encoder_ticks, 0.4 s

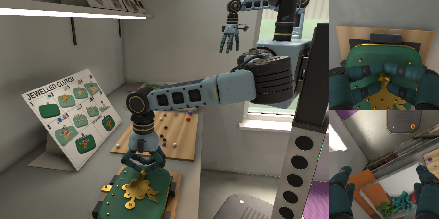R joints -1 140 24 114 -36 85 123, 364 -248 327, 0 0 -100, 0 100 0, 112, tips 19 -66 131, 19 66 131, -19 66 131, -19 -66 131. L joints 77 121 -93 106 -88 75 -164, 233 593 59, 0 0 -100, -86 -51 0, 0, tips 19 6 108, 19 -7 108, -19 -13 108, -19 12 108. Torso joints 625. Base. Camera -167 1001 476, 58 -73 -36, -78 -62 0
2036,3645,2323,3343,1637,3016,3450,112,19,-66,131,19,66,131,-19,66,131,-19,-66,131,2924,3425,993,3255,1052,2896,177,0,19,6,108,19,-7,108,-19,-13,108,-19,12,108,625,0,0,2048

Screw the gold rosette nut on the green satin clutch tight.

2036,3645,2323,3342,1637,3016,3450,112,19,-66,131,19,66,131,-19,66,131,-19,-66,131,2924,3423,990,3255,1053,2894,181,21,19,19,109,19,-20,109,-19,-19,109,-19,19,109,625,0,0,2048
